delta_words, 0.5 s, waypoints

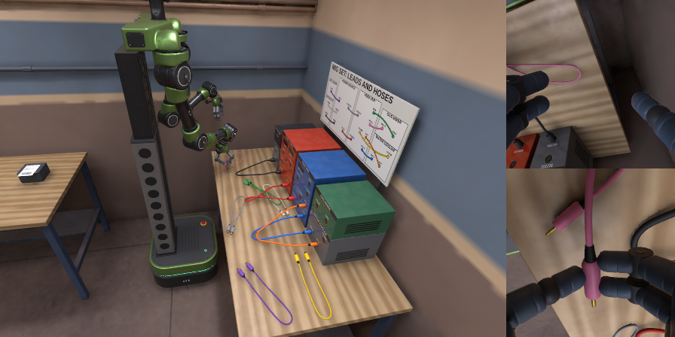R -140 992 1497, 20 97 -17, 98 -18 12, 8, tips 0 -12 129, 12 13 130, -12 13 130. L -203 786 1811, 20 98 -5, 23 0 97, 70, tips 0 44 144, 12 -43 145, -12 -43 145. Base. Camera 1061, 2 56 83, 100 -4 0

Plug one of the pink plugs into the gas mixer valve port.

R right 51 up 23 near 59 tipaway 2 ccw 35 tipright 13 close 8t500504498i500496498m500497498 L right 0 tipaway 0 open 1t500500500i500500500m500500500 B500500500
